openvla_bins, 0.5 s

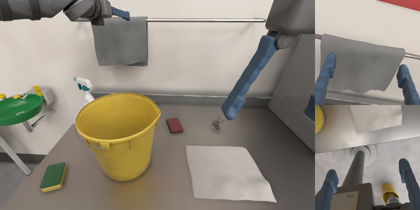R 188 11 240, 0 84 55, 100 3 -5, 124. L -192 -363 605, 9 -38 92, 100 0 -10, 124. Head 3 33. Camera 567, 0 -84 -55

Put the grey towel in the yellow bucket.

128 128 128 128 128 128 255 128 127 127 129 127 130 255 128 128
